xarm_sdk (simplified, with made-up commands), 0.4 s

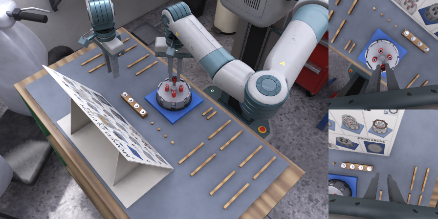R 615 -166 111, 0 0 -100, -2 -100 0, 26. L 469 8 114, 0 0 -100, 71 -71 0, 16. Camera 976 531 909, -39 -45 -81, -75 66 -1
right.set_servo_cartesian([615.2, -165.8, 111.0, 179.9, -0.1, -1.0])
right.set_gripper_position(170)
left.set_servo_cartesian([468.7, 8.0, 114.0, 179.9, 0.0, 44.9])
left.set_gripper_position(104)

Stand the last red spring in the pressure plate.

right.set_servo_cartesian([615.3, -165.6, 110.9, 179.9, -0.1, -1.0])
left.set_servo_cartesian([470.0, 7.4, 103.7, 179.8, 0.0, 45.0])
left.set_gripper_position(58)
